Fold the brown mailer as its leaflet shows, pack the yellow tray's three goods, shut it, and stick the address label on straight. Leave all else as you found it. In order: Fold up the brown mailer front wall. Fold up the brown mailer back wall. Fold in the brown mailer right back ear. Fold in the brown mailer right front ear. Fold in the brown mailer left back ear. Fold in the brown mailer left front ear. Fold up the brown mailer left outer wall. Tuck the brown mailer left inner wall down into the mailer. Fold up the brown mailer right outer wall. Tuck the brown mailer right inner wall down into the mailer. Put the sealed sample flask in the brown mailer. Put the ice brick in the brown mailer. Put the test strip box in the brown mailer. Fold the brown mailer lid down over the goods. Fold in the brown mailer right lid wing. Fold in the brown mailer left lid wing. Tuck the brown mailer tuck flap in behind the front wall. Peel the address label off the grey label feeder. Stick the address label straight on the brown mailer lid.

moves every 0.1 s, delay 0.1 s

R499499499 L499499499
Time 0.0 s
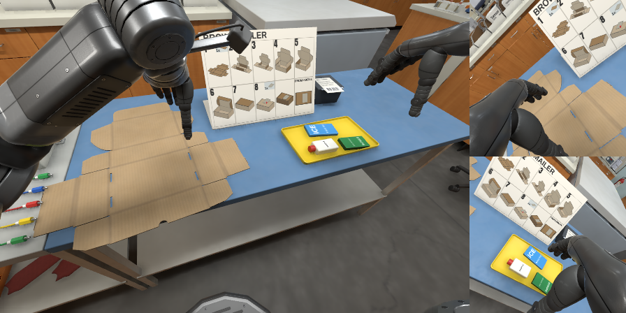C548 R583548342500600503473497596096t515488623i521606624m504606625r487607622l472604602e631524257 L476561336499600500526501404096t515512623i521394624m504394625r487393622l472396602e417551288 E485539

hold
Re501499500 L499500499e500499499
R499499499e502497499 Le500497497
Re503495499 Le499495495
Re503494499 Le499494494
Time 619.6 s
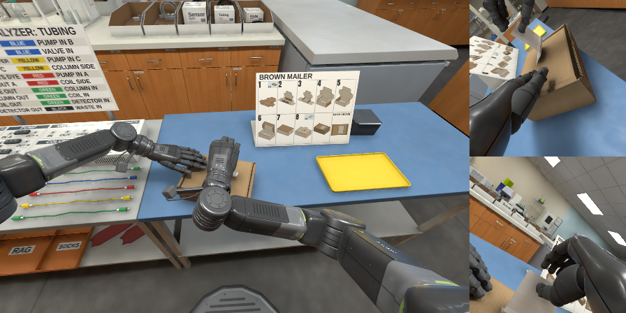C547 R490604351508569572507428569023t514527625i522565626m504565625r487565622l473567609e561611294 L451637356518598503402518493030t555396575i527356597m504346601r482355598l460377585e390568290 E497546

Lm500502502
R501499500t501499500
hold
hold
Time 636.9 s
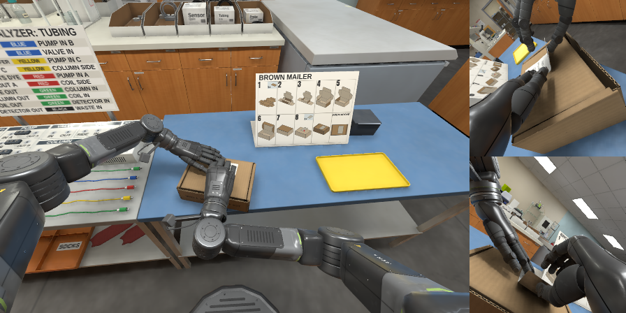C547 R488618343508565576506424565024t515527624i522565626m504565625r487565622l473567609e561617287 L467638361519598499403519512030t555396575i527357597m504345601r482356598l460377585e406571302 E497546

R500503499494500501500 Lm500518516
R500502499495500500500
R501501499496500500500 Li501501501m500518517
R501501499496500500500
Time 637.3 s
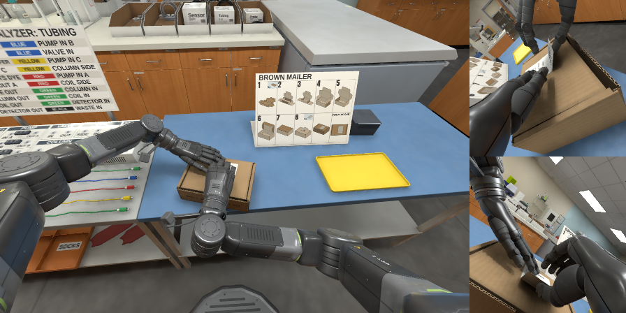C547 R487620342507571570507430571024t514527624i522565626m504565625r487565622l473567609e560617286 L467638361519598499403519512030t555396575i527357597m504346601r482356598l460377585e406571302 E497546

R500501498496500501500t499499500
R500500497t501501500 Lm500519517
R499499497t501502500 Lm500518517
R499499497499500500500
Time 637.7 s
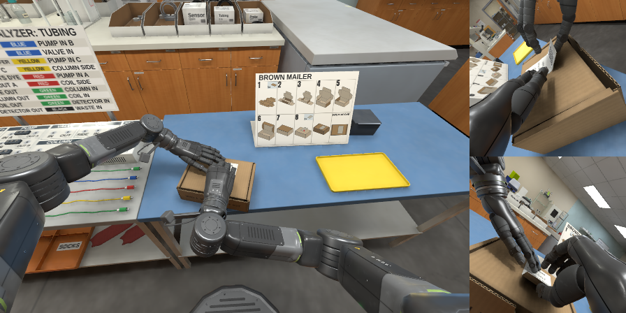C547 R487620341507574567507432573023t514527624i522565626m504565625r487565622l473567609e560618285 L467638361519598499403519512030t555396575i527357597m504346601r483356598l460377585e406571302 E497546

R499499497 Li500501500m500519517
R500499497499500500500 Li500500499
R500499497 Lr500503503
R499499497e500499503 Li500499500m500518516
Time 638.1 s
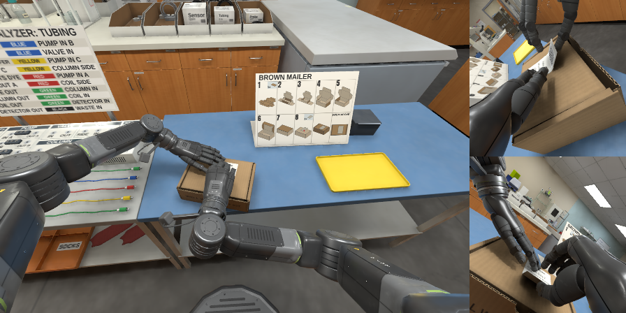C547 R487620340507574566507433574022t514528624i522565626m504565625r487565622l473567609e559618285 L467637361519598499403519512029t555396575i527357597m504346602r483356598l460377585e406571302 E497546

R499499497
R500499498 Lm500519516r500502503
R500500497
R500500497
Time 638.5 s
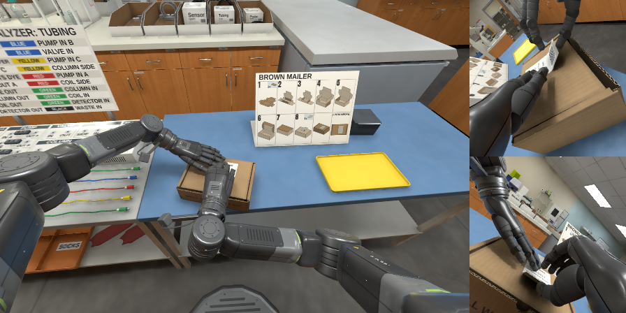C547 R487620339507574566507433574022t514528624i522565626m504565625r487565622l473567609e559617286 L467637361519598499403519512030t555396575i527356597m504346601r482356598l460377585e406571302 E497546

R500500497 Lr501502503
R500499498 Lr501501502
R500499497 Lm501520517
R499499497
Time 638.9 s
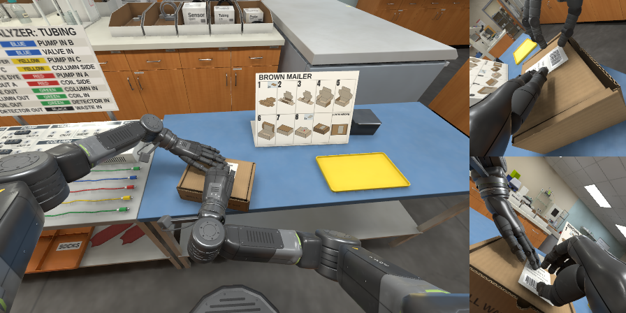C547 R487620338507574566507433574022t514528624i522565626m504565625r487565622l473567609e559618285 L467637361519598499403519512030t555396575i527356597m504346601r483356599l460377585e406571302 E497546

Lr500501501
R499499498 Lm500520518
hold
hold
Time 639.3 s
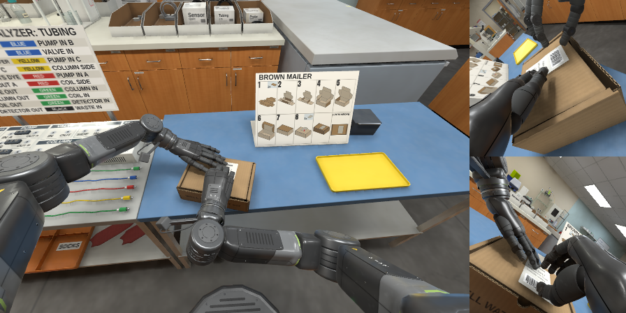C547 R486620337507574566507433574022t514528624i522565626m504565625r487565622l473567609e558618285 L467637361519598499403519512030t555396575i527356597m505346602r483356599l460377585e406571302 E497546

Lr500501500
Lr500500499
Lr500500499
hold
Lr500500498
R500500502 Lr500500498
R500501502 Lr499499497
Lr499498495
Lr499497494
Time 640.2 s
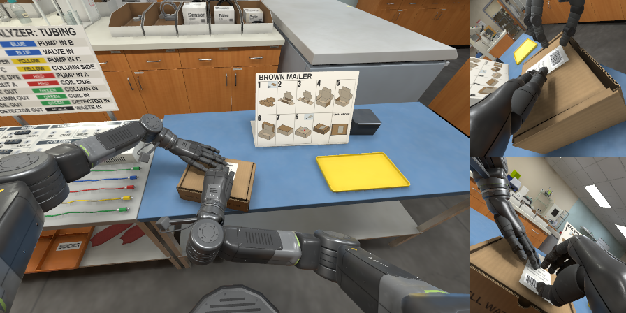C547 R486620337507574566507433574022t514528624i522565626m504565625r487565622l473567609e558618285 L467637361519598499403519512030t555396575i527356597m504346601r482355598l460377585e406571302 E497546

Lr499497494
Lm500521518r500499499
R503496499500499500500t501498500i499502500m500502500r500502500l500502500 L497507499r501501502
R508491498500498500500 L497505499r501502504
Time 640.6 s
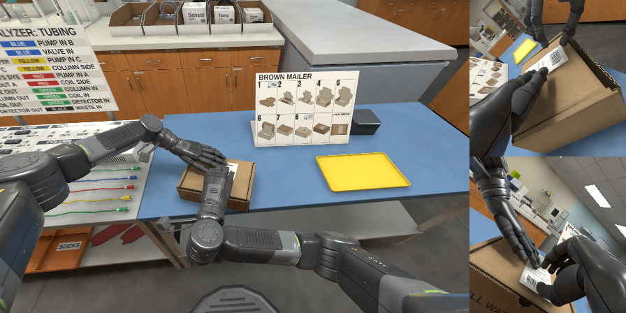C547 R486620337507574566507433574023t515528624i521566626m504565625r487565622l473568609e559618285 L467637361519598499403519512030t555396575i527356597m504346601r482353594l460377585e406571302 E497546

R515486498500496500500t500495500i500505500m500505500r500505500l500505500 L497503500
R524483499501494500500t500495500i500505500m500506500r500506500l500506500e528499496 L497501500499500504500r500501502
R530482502501493500500m500504500e536500492 L498499499499500503500
R533483505501492500500t500493500i500507500m500507500r500508500l500507500 L499498498
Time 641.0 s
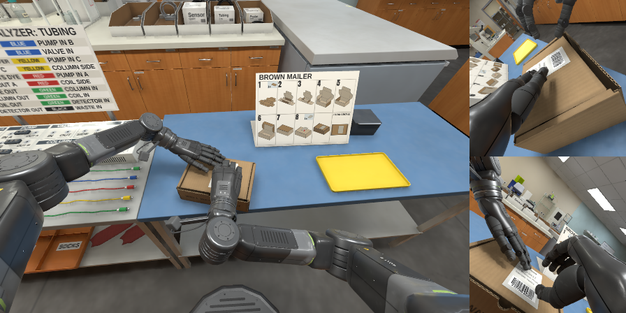C547 R494614337502574567501433574034t515523624i521571626m504571625r487572622l473574609e569618284 L467636361519598498403519512028t555396575i527356597m504350606r482355597l460377585e406570301 E497546

R534485508501492500500t500496500i500503500m500503500r500503500l500503500 L500498499500500502500
R536487511500492500500t500492500i500508500m500508500r500507500l500507500 L500499499500500500500m501516512
R536490512500493500500t500497500i500502500m500502500r500502500l500502500 L501501499499501499500m501515511
R536491513500493500500t500493500i500507500m500507500r500507500l500507500 L501502498499501498500
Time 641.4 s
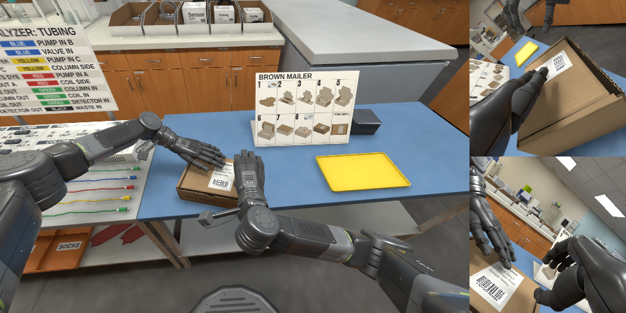C547 R508609341495574567493433574047t515516624i521578626m504578626r487578622l473580609e587612283 L467635360522598498403522512024t555396575i527356597m504357612r482355597l460377585e405570301 E497546

R536492512500492500500t500497500i500502500m500502500r500502500l500502500 L502504498499502498500m501510507
R537492511501492500500t500492500i500507500m500507500r500507500l500507500 L502505497500502498500m501507505
R537493509501492501500t500497500i500503500m500503500r500503500l500502500 L503505496500502498500m502505504
R536494508501492501500t500493500i500507500m500507500r500508500l500504500 L502505495499503498500m502503503
